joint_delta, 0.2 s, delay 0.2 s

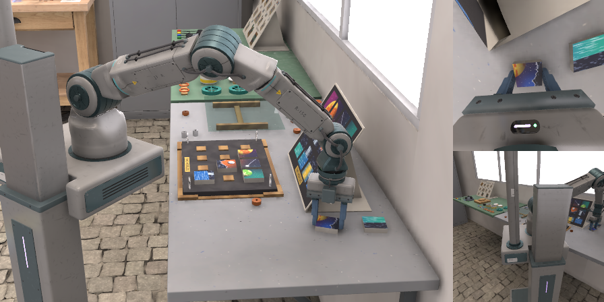R joints 84 63 28 79 -34 47 -66, 291 -565 16, 0 0 -100, 34 -94 0, 55. Torso joints 610. Base. Camera -943 -1161 822, 73 54 -41, 60 -80 0

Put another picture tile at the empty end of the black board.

R503478505507510514501492 B500500500
